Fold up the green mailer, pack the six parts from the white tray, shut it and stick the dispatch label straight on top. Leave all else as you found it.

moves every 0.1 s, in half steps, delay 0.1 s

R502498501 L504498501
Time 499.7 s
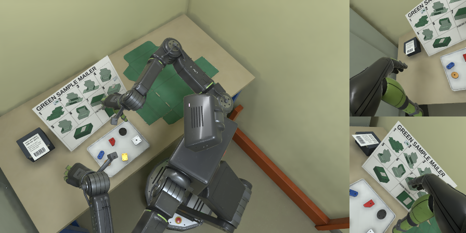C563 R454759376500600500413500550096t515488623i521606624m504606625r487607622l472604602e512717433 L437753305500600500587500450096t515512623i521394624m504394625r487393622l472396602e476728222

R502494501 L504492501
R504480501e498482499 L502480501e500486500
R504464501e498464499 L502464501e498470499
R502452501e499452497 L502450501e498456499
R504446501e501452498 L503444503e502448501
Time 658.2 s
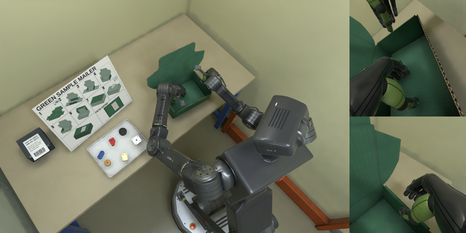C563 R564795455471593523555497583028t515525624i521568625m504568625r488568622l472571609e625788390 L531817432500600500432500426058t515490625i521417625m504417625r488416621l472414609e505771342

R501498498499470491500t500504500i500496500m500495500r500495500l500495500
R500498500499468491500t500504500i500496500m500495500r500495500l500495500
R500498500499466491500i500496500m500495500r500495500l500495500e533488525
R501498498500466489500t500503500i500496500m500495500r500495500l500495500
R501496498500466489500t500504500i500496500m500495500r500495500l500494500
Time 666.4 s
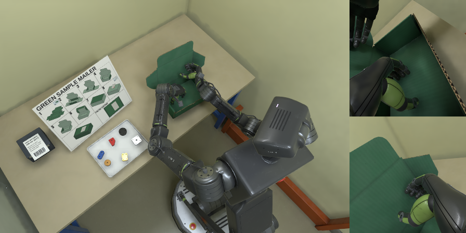C563 R535783459422542546550500586044t515517624i521576625m504576626r487577621l472579610e623792382 L530818432500600501429501429059t515490624i522417625m504415625r488416621l472414609e506771343

R496502505e505496510
R520496486500498500500i500501501e534502512
R543492471500494500500e566504518 Lt495494499
R567490469498492499500i500502501e586508510 Lm500502500
R582488473498490499500e597510501
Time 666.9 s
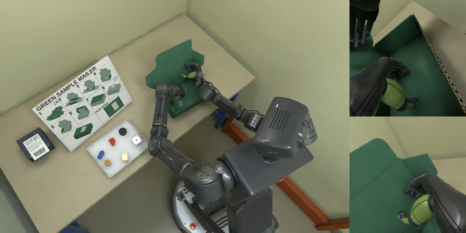C563 R537783459421542545549500587045t515517624i521577626m504576626r487577621l472579610e629790388 L530818432500600501429501429059t515490624i521417626m504416626r488416621l472414609e506771343

R589490494500486500500e606502507 Li499499499
R593490515500484500500e612488513
R593480515500486500500e607478511 Lt496494500
R585472501500492500500e595474503 Lm500503501
R568472489
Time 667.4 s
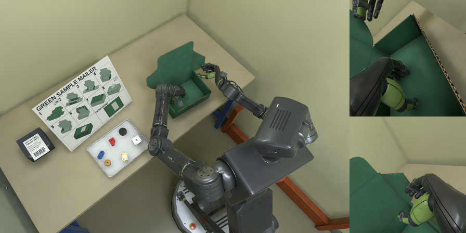C563 R562780458416542535539500592045t515517624i521577626m504576626r487577621l472579610e657789390 L531819432500600501429501429059t514490624i521417625m504416625r488416621l472414609e506771343

R548476486
R524486492 Lt497493500
hold
hold
hold
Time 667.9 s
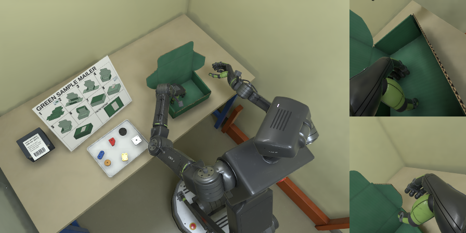C563 R573775456416542534538500593045t515517624i521577626m504576626r487577621l472579610e669785390 L531818432500600501429501429059t514491624i521416625m504416625r488416621l472414609e506771343

Lt497492500
hold
R497502503 Lt498492501
Lt498492500
R497500503
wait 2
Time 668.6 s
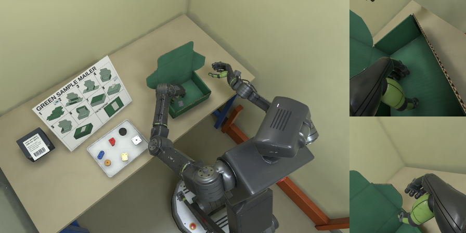C563 R573775456416542534538500593045t515517624i521577626m504576626r487577621l472579610e669785390 L531818432500600501429501430059t514490625i521416625m504416625r488416621l472414609e506771343

R491490501502492488500t500497500i500503499m500504499r500503500l500503500 Lt498492500
R484480503506484477500t500494500i500506499m500507499r500507500l500505500 Lt499492500m500503501
R482476504508480471500t500494500m500506500l500505500
R480476503509480469500i500503500l500504500
R480474503509480469500
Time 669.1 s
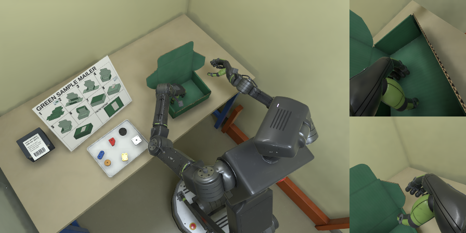C563 R570771456420554527526489596056t515511624i521583625m504583625r487583621l472585610e669780396 L531818432500600501429501430059t514490625i521416625m504416625r488416621l472414609e506771343

R478474503509480469500 Lt499491499
R480474503507480469500e489454547
R478474503507480469500 Lm499503500
R478474503509480469500
R478474503509480469500
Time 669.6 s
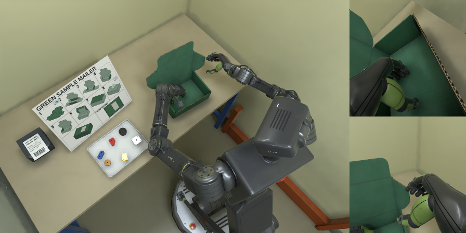C563 R565765456435574519502477597058t515510624i521583625m504583625r487584621l472586610e665769409 L531818432500600501429501430059t514490624i521416625m504416625r488416621l472414609e506771343

R478474503509480469500
R476474502509480469500 Li501501501
R476474502508478471500 Lt500491500
R478474503508480471500 Lm500504501
R478474501509480469500
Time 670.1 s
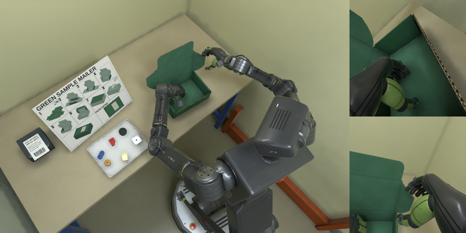C563 R560758457455588516476471593058t515510624i521583625m504583625r487584621l472586610e657759417 L530818432500600501429501430058t515490624i521416625m504418625r488416621l472414609e506771343

R478474501509480469500 Lt499491500
R478476501509480469500 Lm500502500
R474474501508480471500 Lm500501500
R462462505508482473500
R448452509506484477500
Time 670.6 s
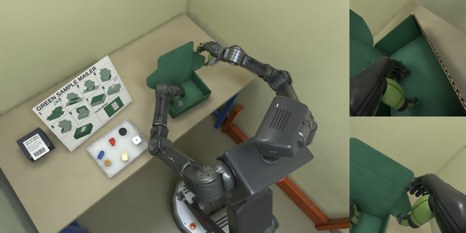C563 R554752457479596517451474583058t515510624i521583625m504583625r487584621l472586610e647748423 L530818432500600501429501430058t515490624i522416626m504418625r488416621l472414609e506771343

R436446513505490487500 Li499502499
R429446519502498494500e422446503
R435462534e430454498 Li499502500m500501501
R446486544 Lm500500501
R465518536
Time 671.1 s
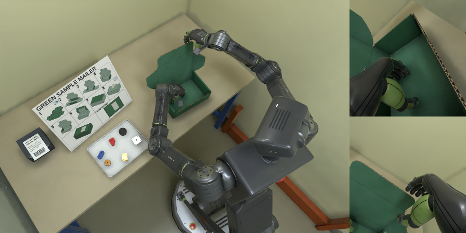C563 R537740463487597519443477579058t515510624i521583625m504583625r487584621l472586610e627734425 L530818432500600501429501430057t515489624i521417625m504417625r488416621l472414609e506771343

R483540524 Lt498492500
R494550517
R496544511 Lt498493500
R496526505
R499508502 Li500499500
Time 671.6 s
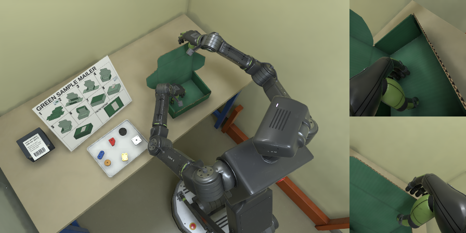C563 R533749468487597519444477579058t515510624i521583625m504583625r487584621l472586610e623737423 L530818432500600501429501430057t515489624i521417625m504417625r488416621l472414609e506771343

hold
hold
Lt498494500
hold
R502498501 Lm500500501
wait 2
Lm500499500
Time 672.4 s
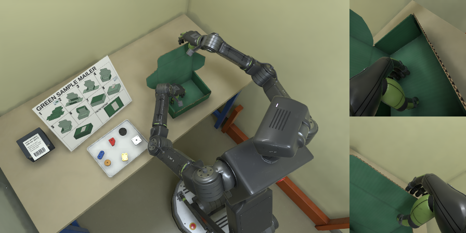C563 R533750468486597519444477579058t515510624i521583625m504583625r487584621l472586610e623738423 L530818432500600501429501430057t515489624i521417625m504417625r488416621l472414609e506771343

Lt498495500
Rt500506500i500495500m500495500r500495500l500496500 Lm501499501
hold
Rt500506500i500495500m500495500r500495500 Li501499501
Rt500504500i500495500m500495500r500495500l500497500 Lm500499501
Rt500504500i500495500m500495500r500495500l500497500
Ri500495500m500495500r500495500l500497500 Lt498496500i500498500
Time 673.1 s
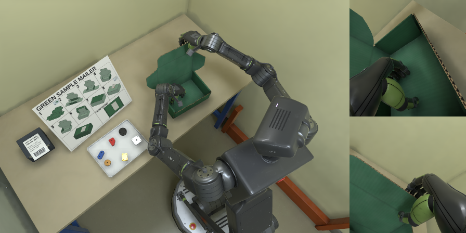C563 R533750468486597519444477579043t515518624i521576625m504576625r487577621l472581610e623738423 L530818432500600501429501429057t516489624i521417626m505417625r488416621l472414609e506771343

Rt500504500i500496500m500495500r500495500l500497500
Rt500504500i500496500m500495500r500495500l500497500
Rt500504500i500496500m500495500r500495500l500497500 Lt498497501
Rt500504500i500496500m500495500r500495500l500497500
Rt500504500i500496500m500495500r500495500l500496500
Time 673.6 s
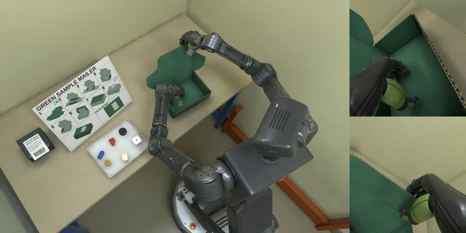C563 R533750468486597519444477579031t515523624i521569625m504568625r487569621l472576610e623738423 L530818432500600501429501429057t516489625i521417626m504417625r488416621l472414609e506771343

Rt500504500i500496500m500495500r500495500l500496500 Li500498500
Rt500504500i500496500m500495500r500495500l500496500 Lt498498500
Rt500504500i500496500m500495500r500495500l500496500 Lm499498500
Rt500504500i500496500m500495500r500495500l500495500 Lt498498499
Rt500504500i500496500m500495500r500495500l500494500 Lt498499499
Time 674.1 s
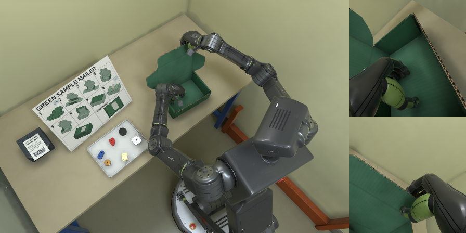C563 R533750468486597519444477579018t515529624i521563625m504560625r487561622l472570610e623738423 L530818432500600501429500430057t515489625i521417626m504417625r488416621l472414609e506771343

Rt500504500i500495500m500495500r500495500l501494500 Li500497500
Rt500505500i500495500m500495500r500495500l501494500
Rt500505500i500495500m500495500r500495500l500494500
Rt500505500i500495500m500496500r500495500l500494500
Rt500505500i500495500l500494499
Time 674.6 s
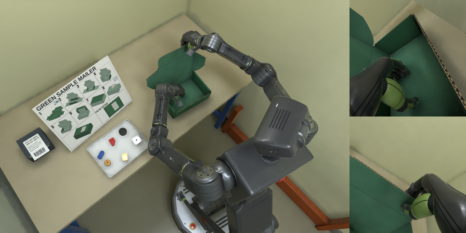C563 R533750468486597519444477579004t515535625i521556625m504553626r487553622l472560610e623738423 L530819432500600501429501430057t515489624i521417625m504417625r488416621l472414609e506771343

Rt500502499i500499499r500499499l500491499 Lt498499501
Rt501512496i500495498m500496498r501497499
Rt502523490i499491495m500494496r501496498l501499500 Lt498500501m500498501
Rt503530486i499488494m500492495l502497499
R500500500i499489495r500496498
Rt503528487i499488495l500497499
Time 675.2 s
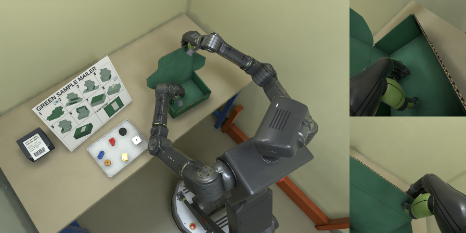C563 R533750468487597519443477579000t515537624i521551624m504551625r488551622l472555610e623738423 L530818432500600501429500430057t515489625i521417625m504417625r488416621l472414609e506771343

Rr501496498l501497499 Lt498501500
hold
hold
R502498501503500503500
R507500494514502509500 Lt498501500
R509502486522502515500
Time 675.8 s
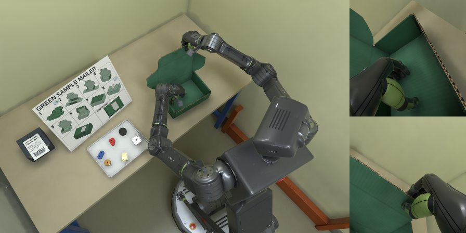C563 R533750468486597519443476579000t515538624i519551624m503551625r488551621l472554610e624738423 L530818432500600501429501430057t515489624i521417625m504417625r488416621l472414609e506771343

R512502483527502518500 Lm500498501
R512504483530502522500 Lt498502500
R512508483532500522500l500496499 Li500496500
R510510484532500522500e543544488
R510512484530502522500
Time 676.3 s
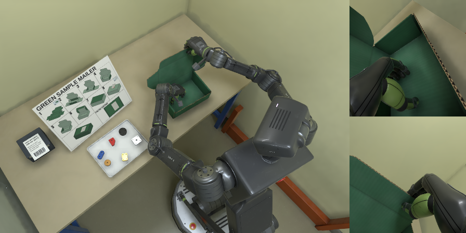C563 R536750465469585543450447568000t515538624i519551624m503551625r488552622l471555610e635749422 L530818432500600501429501430057t515489624i521417625m504417625r488416621l472414609e506771343

R510514484530502524500m502492496l501494498
R509516486530502524500 Li500498500m501497501
R509518488532502524500
R506520489532502524500e518556468
R506522489530502524500 Li500499500
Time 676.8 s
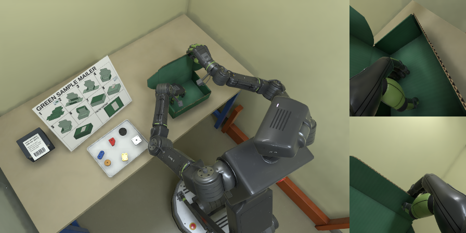C563 R538751461453561564464421549000t515538624i519551624m505551625r488552622l471555610e644762417 L530818432500600501429501429058t515490624i521415625m504417625r488416621l472414609e506771343

R506524489530502524500 Lm500496501
R505524491530502524500
R505524493530502524500e498544465 Li500500501
R502526494530502524500e493534472
R501528496530502524500t503527488i501487494m500493496r500496498l502494498e487526478
